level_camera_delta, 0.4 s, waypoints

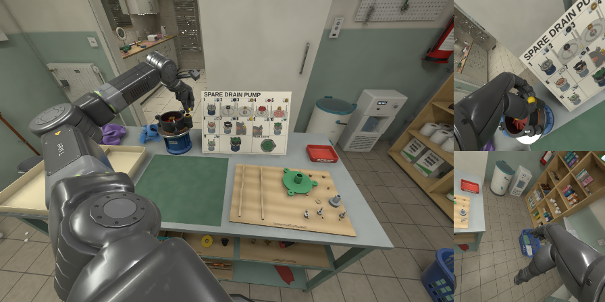R 500 117 -57, 0 100 0, 71 0 71, 96, tips 15 -12 123, 21 106 124, 4 106 125, -13 107 122, -28 104 102. L -174 335 668, 0 100 -1, -18 -1 -98, 10, tips 15 -36 124, 24 -60 125, 7 -61 125, -10 -42 56, -22 -42 51. Base. Head 45 40. Camera 566, -1 66 75, 100 2 0

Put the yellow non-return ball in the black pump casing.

R500500500500500500500 L483514515501495501490t502488496i498507497m500507497r499499500l500500500 B500500500
